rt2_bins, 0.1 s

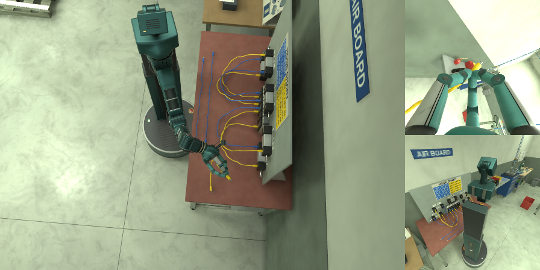R 724 170 581, 91 40 -11, 40 -77 49, 0, tips 0 -10 154, 5 3 152, -8 5 154. Base. Camera 973 -48 2122, -29 10 -95, 25 97 3

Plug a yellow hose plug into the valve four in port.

0 119 131 119 127 130 130 255 128 128 128 128 128 128 128 128 128 128 128 128
